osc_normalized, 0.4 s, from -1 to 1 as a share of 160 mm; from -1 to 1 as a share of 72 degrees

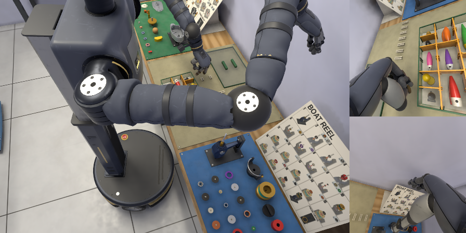R 592 -9 1282, 0 0 -100, 100 0 0, 96, tips 15 -12 123, 21 106 124, 4 106 125, -13 107 122, -28 104 102. L 371 275 840, -16 5 -99, -77 62 15, 0, tips 21 -44 80, 18 -48 125, 6 -43 75, -10 -40 67, -22 -39 60. Base. Camera 229 -564 1764, 2 53 -85, 100 0 3

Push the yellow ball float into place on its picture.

[0.000, 0.000, 0.000, 0.000, 0.000, 0.000, -1.00, 0.000, 0.000, 0.000, 0.000, 0.000, 0.000, 0.000, 0.000, 0.000, 0.000, 0.000, 0.000, 0.000, 0.000, 0.000, -0.063, -0.134, -0.045, -0.108, -0.185, 0.003, 1.00, 0.000, 0.000, 0.000, 0.000, 0.000, 0.000, 0.000, 0.000, 0.000, 0.000, 0.000, 0.000, 0.000, 0.000, 0.000, 0.000, 0.000, 0.000]
